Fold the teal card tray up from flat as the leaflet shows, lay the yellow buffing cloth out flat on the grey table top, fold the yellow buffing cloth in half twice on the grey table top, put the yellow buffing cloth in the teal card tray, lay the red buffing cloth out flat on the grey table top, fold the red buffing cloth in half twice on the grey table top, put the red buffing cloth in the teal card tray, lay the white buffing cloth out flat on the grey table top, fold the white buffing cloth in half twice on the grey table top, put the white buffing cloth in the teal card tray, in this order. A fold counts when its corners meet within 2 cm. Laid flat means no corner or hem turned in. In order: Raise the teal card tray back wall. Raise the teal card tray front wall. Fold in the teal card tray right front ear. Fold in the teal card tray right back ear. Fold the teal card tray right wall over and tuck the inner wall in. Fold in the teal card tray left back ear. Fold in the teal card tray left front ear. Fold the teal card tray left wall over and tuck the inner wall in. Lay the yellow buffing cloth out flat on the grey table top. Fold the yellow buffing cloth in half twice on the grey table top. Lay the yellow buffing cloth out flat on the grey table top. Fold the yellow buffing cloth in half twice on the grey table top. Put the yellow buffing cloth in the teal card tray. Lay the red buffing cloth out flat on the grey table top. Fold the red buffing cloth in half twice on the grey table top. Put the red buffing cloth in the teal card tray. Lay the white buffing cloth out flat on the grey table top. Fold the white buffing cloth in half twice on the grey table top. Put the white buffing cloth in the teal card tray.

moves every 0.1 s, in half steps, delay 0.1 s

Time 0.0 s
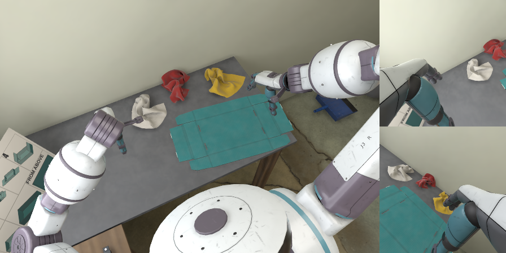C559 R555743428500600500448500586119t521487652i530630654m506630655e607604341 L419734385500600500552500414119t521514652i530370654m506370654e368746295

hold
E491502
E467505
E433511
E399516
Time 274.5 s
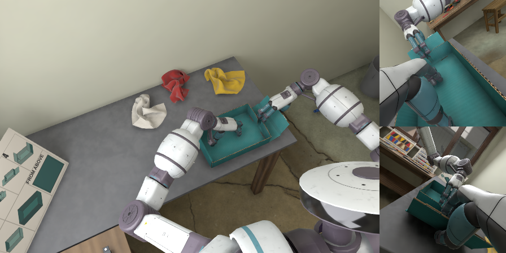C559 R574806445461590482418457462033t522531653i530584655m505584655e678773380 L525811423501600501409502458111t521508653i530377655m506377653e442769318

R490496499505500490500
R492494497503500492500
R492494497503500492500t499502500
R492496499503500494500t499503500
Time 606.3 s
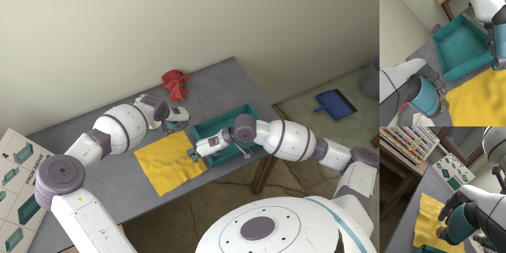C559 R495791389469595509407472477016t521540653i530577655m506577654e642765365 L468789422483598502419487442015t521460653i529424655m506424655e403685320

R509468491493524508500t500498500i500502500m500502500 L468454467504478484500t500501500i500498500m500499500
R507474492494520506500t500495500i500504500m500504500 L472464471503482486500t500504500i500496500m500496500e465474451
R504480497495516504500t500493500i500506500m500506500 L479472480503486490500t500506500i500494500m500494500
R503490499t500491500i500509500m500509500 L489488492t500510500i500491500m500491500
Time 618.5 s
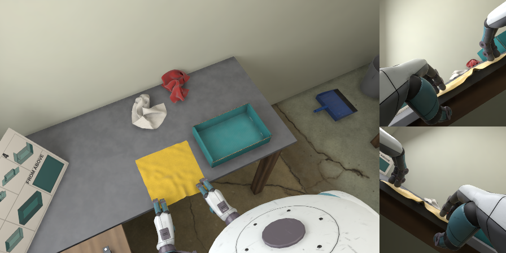C559 R498818361458565564464424554042t522527653i530589654m506590655e627785253 L455818342477564573520577439042t521473653i530411655m506411654e387745235

R499492502t500509500i500490500m500490500 L501492503t500489500i500506500m500510500
R499492502t500510500i500490500 L501492503t500490500i500505500m500510500
R499492502t500504500i500495500m500494500 L501492503t500497500i500505500m500505500
R500492500t500504500i500495500m500494500 L499490502t500497500i500505500m500506500
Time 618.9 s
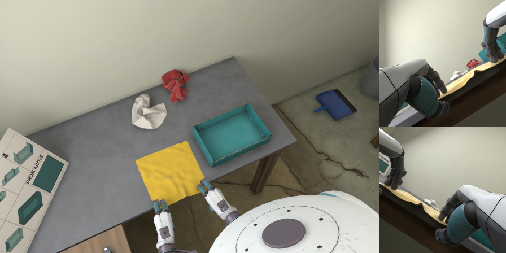C559 R497816362458564564464424554019t522537653i530576655m506578655e626785252 L454816343476564573520577439018t521460653i530421655m506423655e387745235

R500490500t500505500i500495500m500495500 L499490502t500496500i500505500m500506500
Ri500495500m500494500 Li500505500m500506500
Rt500505500i500494500m500494500 Lt500495500i500506500m500506500
Rt499505500i500494500m500494500 Lt500496500i500506500m500506500
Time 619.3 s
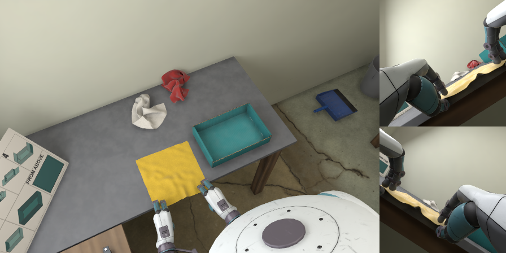C559 R497814362458564564464424553007t522543654i530570655m506571655e625785252 L454814343476564573520576439007t522456653i530427655m506430655e386744235

Rt499505500i500494500m500494500 Lt500495500i500506500m500506499
Rt500506500i500494499m500494499 Lt500495500i500506500m500504499
Rt500507500m500494499 L500502500t500495500i500507499m500502499
Lt500494499
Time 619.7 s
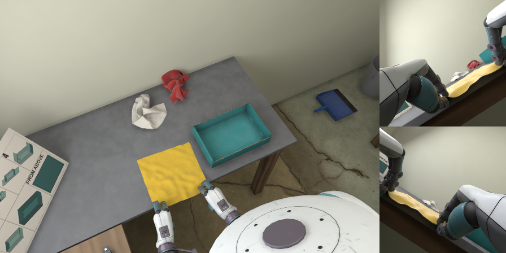C559 R497814362458564564464424553000t521547654i530565656m506564655e626785252 L454814343476564573520577439000t521452654i530433656m506433656e386744235

Rt501514495i500490496m500496498 Lt500492498i499508498m500505498
Rt503524491i499483494m501492496 Lt502483494i499514495m501508496
Rt504531487i498479491m501490494 Lt503473490i499520492m501511495
Lt504471488i499521491m501512494
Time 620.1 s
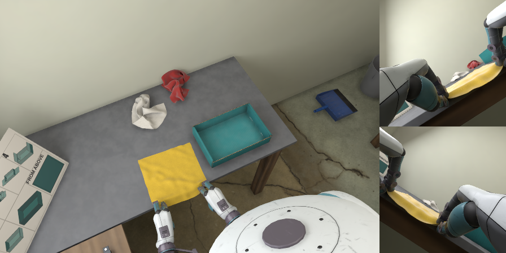C559 R497814362458564564464424553000t521549654i530563655m506562655e625785252 L454814343476564573520577439000t520451654i530436655m505434656e386744235

R498500499499500502500t503529488 Li497517492
hold
Ri494483493m501492496
R501500503
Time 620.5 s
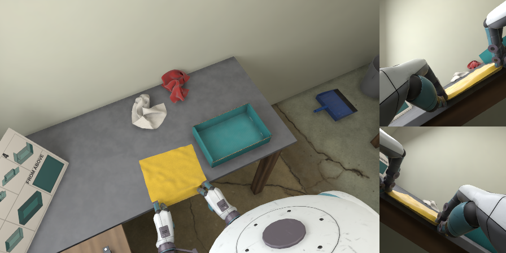C559 R497814362457564564465423554000t521551654i534561654m506561654e625785252 L455814343476564573520577439000t515450653i526440654m505435655e386744235

R499496506498500499500 L498500504498498499500
R497488510496500498500i493486494e495504504 L494492511495496497500
R494476515493500496500e507506529 L492478519490496493500i502516493
R493466521489500494500 L490466522487496491500
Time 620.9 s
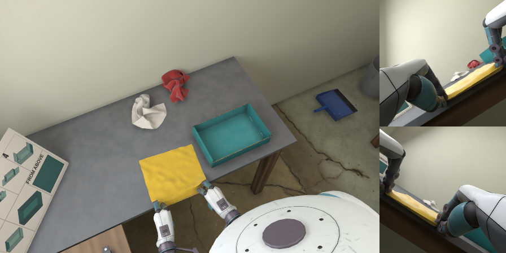C559 R497813362458565563464424555000t521551654i536558653m507561654e625785252 L454813344476565572521576438000t515450653i526440654m505436655e386744235

R491460525484498491500i493487494 L489460524483496489500
R488458526481496489500 L487458525481500489500e476454507
R488456526477496488500 L485458524476502489500i496511495
R486458529475498487500 L483458527477504488500
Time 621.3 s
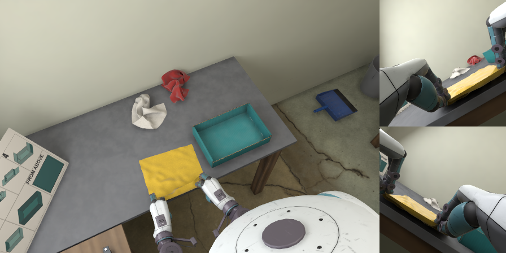C559 R495806367461573555460432561000t521552653i536558653m507561654e630787269 L452806349480575563528566431000t519450654i533444653m505438654e383737236

R486462531475498487500 L484462530477504488500
R484464537477496488500e489500626 L479464534477502488500i494509496e475446521
R484466542477498488500 L477466538476502489500
R482470545474498488500 L478470540476502489500i495511495
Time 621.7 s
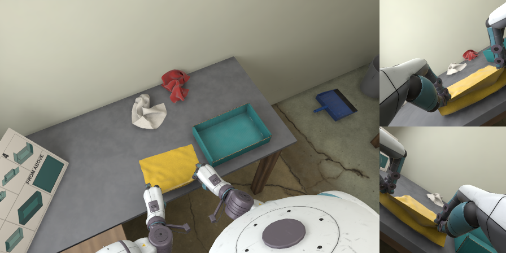C559 R492798373467585542453447571000t521552653i536558654m507561654e630787295 L449798354488585551531552420000t519448653i534444653m505437654e378727239

R483470543474498488500t503526489 L477472542477502488500i497515493
R483472543477498488500e458490598 L475476541475502487500e485444533
R482478545477500488500 L474480543476502489500i497515493
R481486547477500488500 L476488544476502489500i494512494
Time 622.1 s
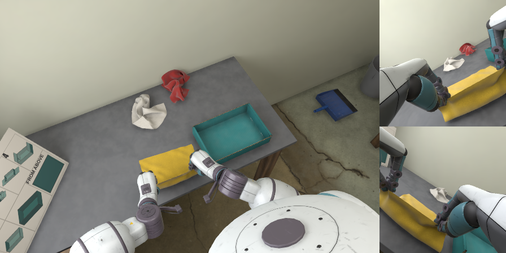C559 R488793381474593526448464578000t522552653i537558654m507561655e623786316 L446793362496593536534535412000t519447653i535442653m505435655e374717245

R504502493504500502500 L498502504500500500500i494513494
Rm500491495 Li496516493
L498498499
Li500518492
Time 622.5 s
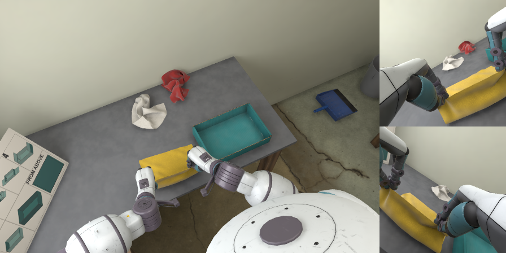C559 R488792382476594523447468578000t522553653i537558654m506561655e621786319 L446792364498594533534532411000t515444651i529438655m505433656e374715247

R500504504 L496504511
hold
hold
hold
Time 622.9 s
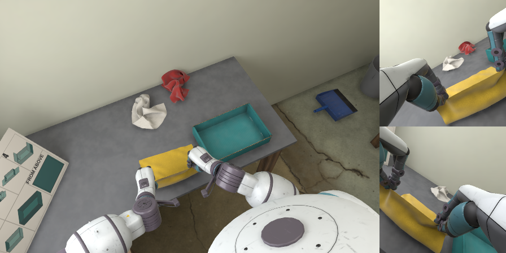C559 R487792382476594523447467578000t522553653i537558654m506561654e621786319 L445791364498594533534532412000t516445652i528439654m505434656e374715247

hold
L496502500
Ri492487494 Lt508478491
R500500504498502499500t502520492i492490496m501493497 L496502503499502502500t508482493i501514494m502510495
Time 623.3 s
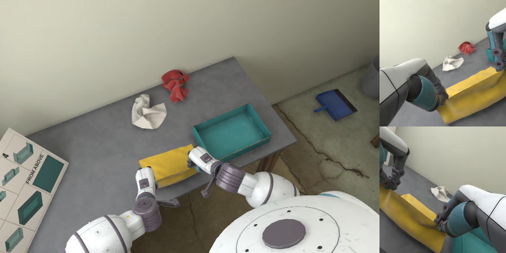C559 R488792382476594523447467578000t522553653i537558654m506561654e621786319 L445791364498594534534532412000t516445652i528439654m505434656e374715247

R498496508496502498500t502517494i494490496m501494497 L495500504496504500500t507486495i501512495m501509496
R493496512494504494500t503514495i497489496m501495498 L494498511491506500500t507488496i500510496
R490496519490506493500t503512496i498490496 L493498517488510501500t506489497i499509497m501508496
R487498525486506492500t503511496i498491496m500495498 L491500525485510499500t506490497i499508497
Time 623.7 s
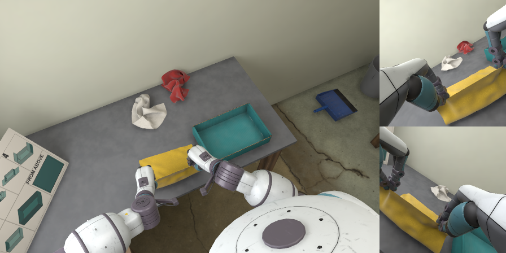C559 R487791383478595521447470580000t520554653i531562655m506561655e618787321 L445791365499595531532529410000t516445652i530440654m505434656e374713248

R486498529483504493500m500496498 L488500530482506495500t506491497
R486498534483502493500t503510497i499491497 L488502534481504492500t506491497i499507497e500464538
R487500536484502491500 L487502536481504492500m500507497
R487502536482502490500i499492497 L484500537483502493500t506491498i499506498
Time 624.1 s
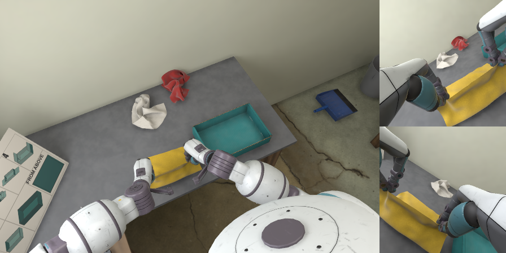C559 R484791388484598511449482584000t519553653i530562654m506561655e609787328 L443791370503598519527518405000t516446652i530440654m506434656e373707254

R488504535481502492500t503509497 L484502537483502493500t506491498
R488504534483502493500 L484506537483502493500e504468543
R490508535483502493500 L486508538483502493500
R491516534484502491500 L487514536483502493500
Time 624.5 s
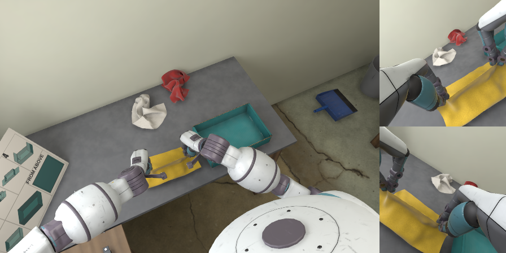C559 R482792395489599499449496586000t519554653i530562655m506561655e601785336 L441792378508599507526505404000t516446652i530440654m506434656e374700263

R489520533486502492500e472488530 L488518534485502494500
R488526530488502493500 L487524532486502497500
R488528530488502493500 L487526532486502497500
R486530529486500492500 L487528532486502497500
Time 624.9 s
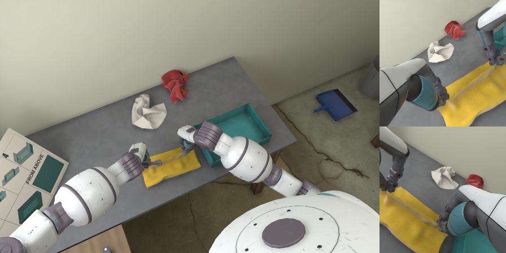C559 R480796401495599488451508587000t519554653i530563655m506561655e594783342 L438796384512599495525492403000t516446652i530440654m506434656e377697272

R487526532489500492500 L485528533486500497500e518494546
R490524527490502493500 L487526527489500496500
R494518519491502495500 L494520519490502497500
R497510510 L497510510i499506498
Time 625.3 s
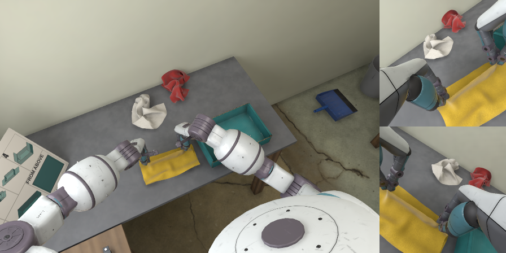C559 R478802407500598479452519586000t519554653i530563655m506561655e587782347 L436802390515598485524482405000t516446652i530440654m506434656e381697282

Lt506493498i499505498
Lt506496499i499504499m500506497
Lt506498500i500503499m500505497
hold
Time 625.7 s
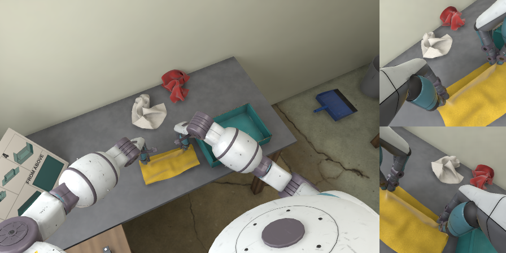C559 R477803408501597477452521586000t519554653i530563655m506561655e586782347 L436803392515597483523480405000t516446652i530439654m505434656e382697284

hold
hold
L500500500
R501500503498500499500 L499502502
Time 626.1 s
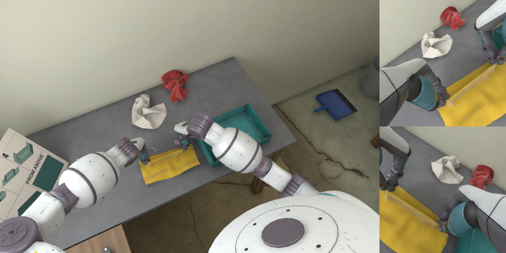C559 R477804408501597477452520586000t519554653i530563655m506561655e586782347 L436803392515597483523480405000t516447653i530440654m505434656e382697284

R502504505 L497506505497502501500
R500510509498502499500 L494512511
R500518513497504496500 L493516517498504499500
R499522515 L492520519497506501500t505495499
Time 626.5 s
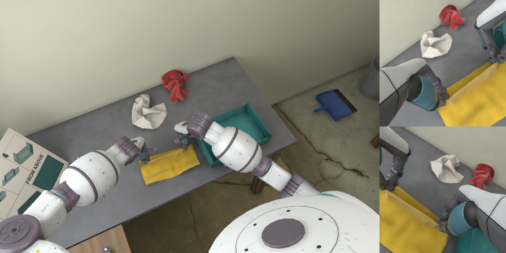C559 R477805410501597476454522586000t520554653i530563655m506561655e585781348 L435805394515597481522478405000t516448653i530439654m505434656e383698286

R499522515497502496500 L495522518496506500500t505494499i499504499m501506498
R501520514497502496500 L497520514496504503500t505493498i499505498e514502524
R501514512499502497500 L493514512t505492498i499506498
R501510507501502498500 L495508509499502502500t505490497m501506497
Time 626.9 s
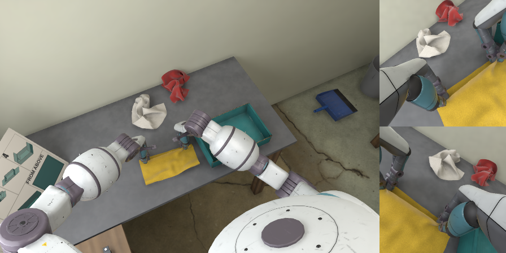C559 R477809412503596474455525586000t520554653i530563655m506561655e584781348 L434809397514597479519476405000t517449653i530438655m506435656e385699289

R501506503 Lt505489497i499507497
hold
Li500508497
hold
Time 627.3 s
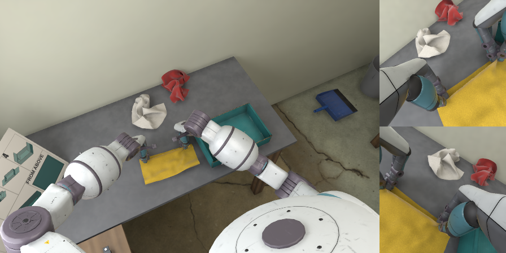C559 R477810413503597474456525586000t520554653i530563655m506561655e583781349 L434810397514597478518476405000t517448653i529438655m506435656e386699291

hold
hold
hold
hold
hold
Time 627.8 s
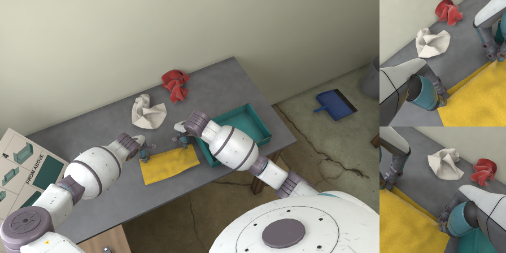C559 R477810413503597474456525587000t520554653i530563655m506561655e583781349 L434810397513597478518476405000t518449653i531438655m506436656e386699291

R501500503 L496498503
R500500504502500501500t502507498i500492497m500497498 L497500505502500501500t504491497i499506498m500504498
R498498508504500502500t502500499i500502500m500502499 L497498510t504497498i499500499m500500498
R497496510504500502500t502499500i500503501 L497496510504502502500t503499500i499498500m500500499
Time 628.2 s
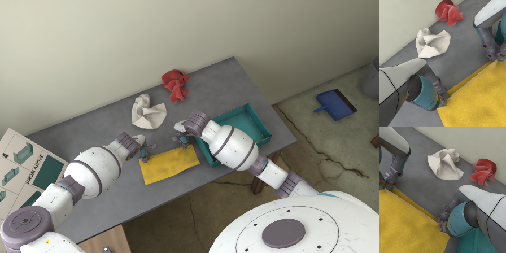C559 R477810413503597475456524587000t520554653i530563655m505562655e583781349 L434810398513597479519476405000t518449653i531438655m506436656e386699291

R496494511504500502500t502495501i500504500m501505500 L498494512505502503500t503502500i500490502m500496499
R496492511505500503500t502499501i499506501m501502500 L496492511505500503500t504499500i500493501m500499500
R496482511509500505500t502496500i499509499m500505499 L500482513508500502500t504502500i500489500m500496500
R494470511511500506500t502500500i499505498m500501500 L497470514512500502500t503499499i500490500m500501500
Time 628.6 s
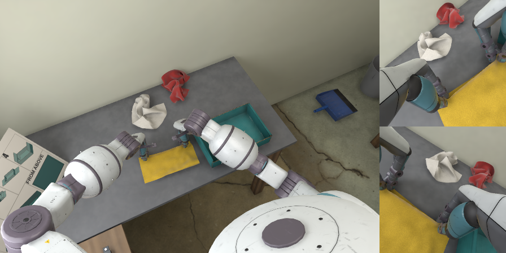C559 R476809416502597478456521587000t520548654i530565656m506566655e583780349 L433809400512598481518479404000t520452654i530436655m506433654e387699292

R493460501512498507500t501497499i500505497m500503500 L488460501514498503500t503503499i500486499m500497500e482482474
R491456488512496507500t500499500i500500499 L476454485514496503500t500501500i500500499m500499500
R491452475511496506500t500496500i501502501m500505500 L469450474512496502500t499505500i500502499m500495500
R491450470511496506500 L469450469511496501500m500496500
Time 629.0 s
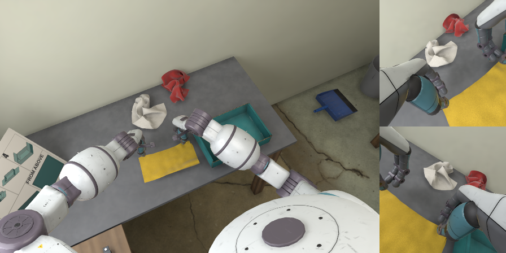C559 R474801416498599486454511588004t522546653i529572654m506569654e584780349 L430801401509599491520489403005t523453653i530423655m506431654e383696286

R491450470511494506500t500494500i500505500m500506500 L468446471511494501500t499507500i500497500m500493500
R492454473509494505500t500498500i500501500m500501500 L468448471510494503500t499503500i500499500m500498500e473478444
R495462479507496504500t500496500i500503500m500503500 L473458479508496502500t499504500i500496500m500496500
R497472485505496503500t500494500i500506500m500506500 L481472485506498501500t500506500i500494500m500494500
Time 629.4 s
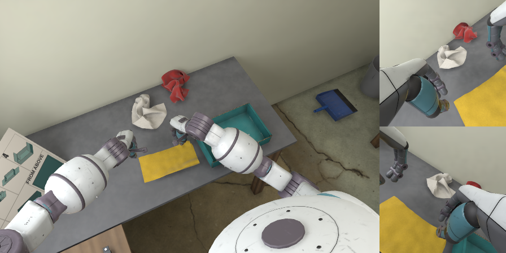C559 R472790410494600494450502587013t522541653i530575654m506575654e586781348 L423789395508600500524498403013t522459653i530425654m506425654e376692272

R499486490t500491500i500509500m500509500 L490486493t500509500i500491500m500491500
Rt500490500i500511500m500510500 Lt500511500i500490500m500490500
Rt500489500i500511500m500510500 Lt500511500i500489500m500489500
Rt500489500i500511500m500511500 Lt500511500i500489500m500489500
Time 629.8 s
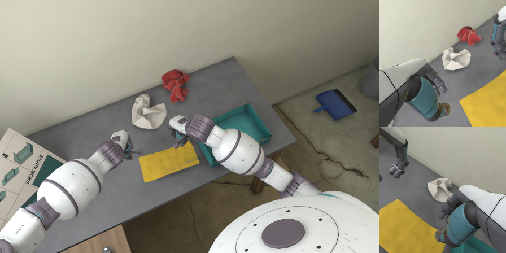C559 R472787408493600496449500586031t521533653i530584654m506584654e586781348 L421786393508600502525500403031t521468653i530416654m506416654e375691269

Rt500490500i500509500m500509500 Lt500509500i500491500m500491500
Rt500494500i500505500 Lm500495500
hold
Rt500501500i500499500m500499500
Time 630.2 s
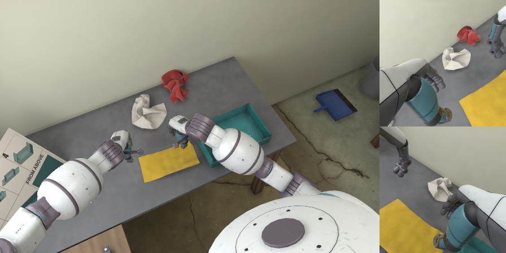C559 R472787409493600496449500586055t521521653i530596654m506595654e586781348 L421786394508600502525500403055t521479653i530404654m506404654e375691270

R501506494500502500500t500501500m500499500
R502512483501504498500t500502500
R506524467502506496500t500501500e511510479
R509530457502508496500t500504500i500498500m500499500
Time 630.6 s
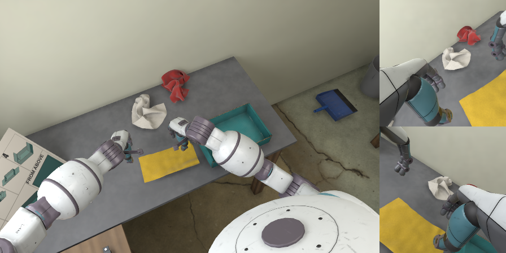C559 R472789406493600496451500587053t521522653i530595654m506595654e587782347 L421786394508600502525500403056t521480653i530404654m506404654e375691270

R512536452502510496500t500502500m500498500
R512538449503510495500t500503500i500495500m500495500
R512540449503510495500t500504500
R511538451501510494500t500501500i499500500m500501500
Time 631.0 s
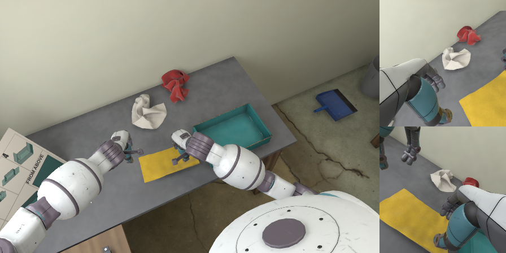C559 R475796396496600498457500590046t521525653i530591654m506591654e589785339 L421786394508600502525500403056t521480653i530404654m506404654e375691270

R509540455501508494500t500504499i500498500m500499500
R508536461503506495500t500501500m500498500
R505536473502504496500i500499500m500499500
R501534485t500504500i500498500m500499500e509504487
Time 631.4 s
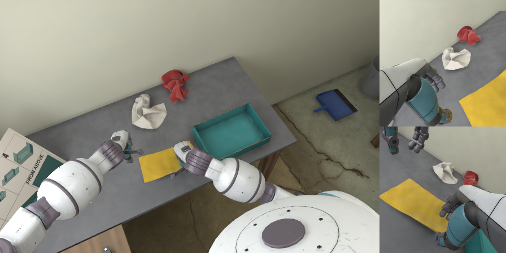C559 R477805387500600500462500593042t522527653i530589654m506590654e592790330 L421786394508600502525500403056t521480653i530404654m506404654e375691270

R501528494t500501500m500498500
R504522497t500501500i500499500m500499500
R503514499t500499500
hold
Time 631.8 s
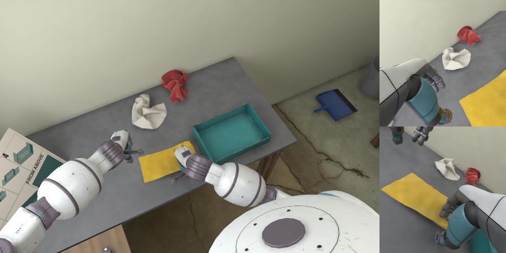C559 R478810386500600500462500593038t522529653i530587654m506588654e593790329 L421786394508600502525500403056t521480653i530404654m506404654e375691270

Rt500504500i500498500m500499500
Rt500508498i500495499m500497499
Rt500499500i500501500m500499500
R502502496500502500500i500502500m500499500
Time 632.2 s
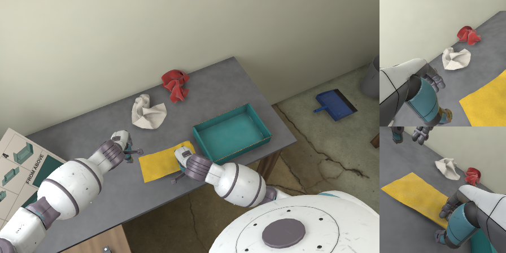C559 R478810386500600500462500593031t522534652i530584654m506587654e593790329 L421786394508600502525500403056t521480653i530404654m506404654e375691270

R505504491500504500500i500502501
R506504489
R506500489500502500500
R503498490500502500500
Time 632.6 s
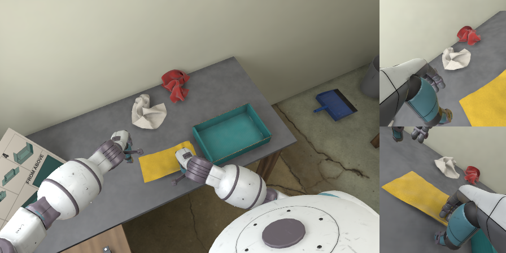C559 R479811384500600500464500593037t522529653i530587655m506587654e594790327 L421786394508600502525500403056t521480653i530404654m506404654e375691270

R500500491500504500500
R499500493
R501500494500502500500
R500500496
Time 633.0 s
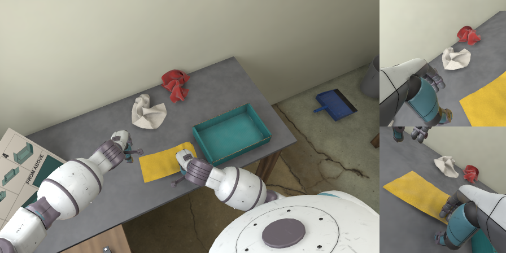C559 R479810383500600500466500594037t522529653i530587655m506587654e594791326 L421786394508600502525500403056t521480653i530404654m506404654e375691270

hold
hold
R500494504m500501500
R497486510t500498500i500502499m500502500
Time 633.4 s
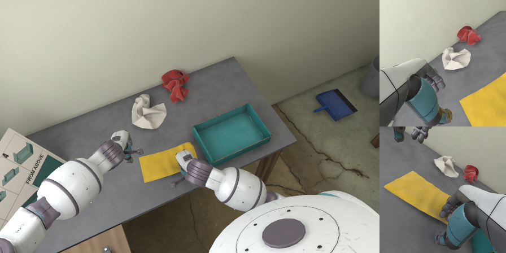C559 R479810382500600500466500594037t522529653i530587655m506587654e593791326 L421786394508600502525500403056t521480653i530404654m506404654e375691270

R481482519503500499500t500496500i500504499m500504500
R462486527t500499500i500502500m500501500
R447490535500502500500t500496500i500504500m500504500e445494529
R439494537t500498500i500502500m500502500
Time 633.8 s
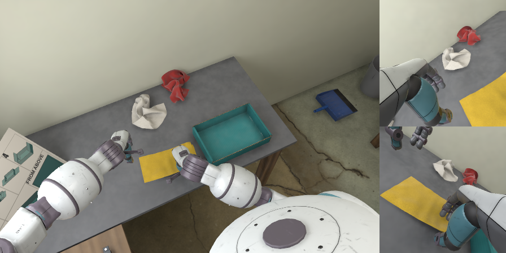C559 R474807387500600501466499594043t521527653i530590654m506589654e589791328 L421786394507600502525500403056t521480653i530404654m506404654e375691270

R436496538500502500500t500495500i500504500m500504500
R439500533502502501500t500497500
R458512523
R480522512
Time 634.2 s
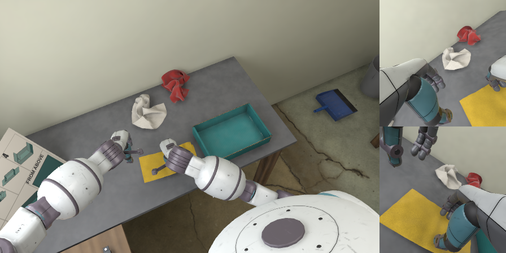C559 R461807394500600501468500595051t521522653i530594654m506594654e575789334 L421786394508600502525500403056t521480653i530404654m506404654e375691270

R494524506
R498518504
hold
R498504499
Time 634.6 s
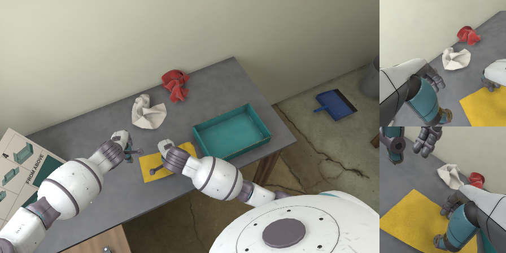C559 R459811396500600501468499595052t521522653i530594654m506594654e573789334 L421786394507600502525500403056t521480653i530404654m506404654e375691270

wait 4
R500502500t501500500
hold
Rt502500500
hold
Rt502500501
hold
hold
hold
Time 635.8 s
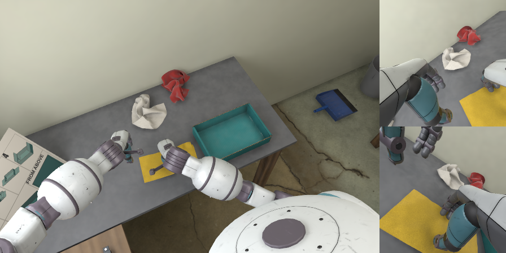C559 R459811396500600501468499595052t521522654i530594654m506594654e573789334 L421786394508600502525500403056t521480653i530404654m506404654e375691270

R501502498500498500500
R501502498500492500500
R499502497500484500500t501499500
R500502496500476500500
R500502496502472501500
